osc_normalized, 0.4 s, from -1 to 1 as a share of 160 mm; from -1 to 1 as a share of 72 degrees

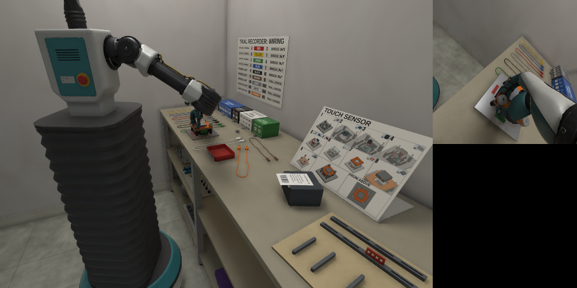R 371 -358 83, 0 0 -100, 82 57 0, 32, tips 15 23 124, 24 70 126, 6 70 125, -10 41 66, -22 39 60. Base. Camera -902 -565 534, 91 6 -41, 7 -100 -1

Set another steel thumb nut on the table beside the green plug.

[0.004, -0.001, -0.002, 0.000, 0.000, 0.000, 0.67, 0.000, 0.053, -0.002, 0.001, -0.068, 0.001, 0.000, -0.054, 0.001, 0.000, 0.000, 0.000, 0.000, 0.000, 0.000, 0.000, 0.000, 0.000]
